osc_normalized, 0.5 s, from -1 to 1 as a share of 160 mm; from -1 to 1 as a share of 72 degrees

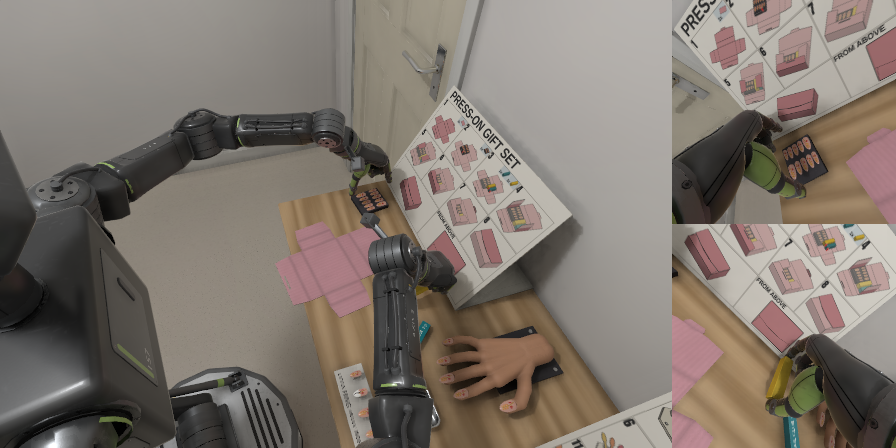R 592 -61 859, 0 0 -100, 100 2 0, 44, tips 15 6 124, 15 86 125, 6 44 63, -10 43 56, -22 42 51. L 640 234 869, 0 0 -100, -100 3 0, 63, tips 15 6 124, 15 -99 126, 6 -44 74, -10 -40 66, -21 -39 59. Base. Camera 265 -346 1548, 27 58 -77, 90 -44 -2

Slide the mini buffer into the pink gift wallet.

[-0.002, 0.000, 0.002, 0.000, 0.000, 0.000, 0.39, 0.000, 0.000, 0.000, 0.000, 0.000, 0.000, 0.000, 0.000, 0.000, 0.000, 0.000, 0.000, 0.000, 0.000, 0.000, -0.007, 0.008, -0.154, 0.000, 0.000, 0.000, -0.33, 0.000, 0.000, 0.000, 0.000, 0.000, 0.000, 0.000, 0.000, 0.000, 0.000, 0.000, 0.000, 0.000, 0.000, 0.000, 0.000, 0.000, 0.000]
